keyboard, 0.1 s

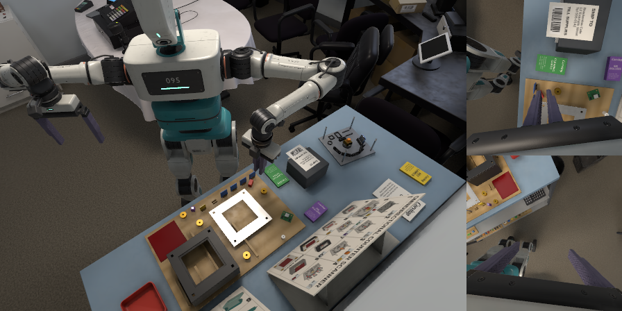R -553 623 599, -1 100 0, -100 -1 1, 128. L 37 826 591, -4 100 4, 76 5 -64, 13. Base. Camera 930, -6 78 62, 100 7 0

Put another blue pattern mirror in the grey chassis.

L> a26 s11 k1 e3
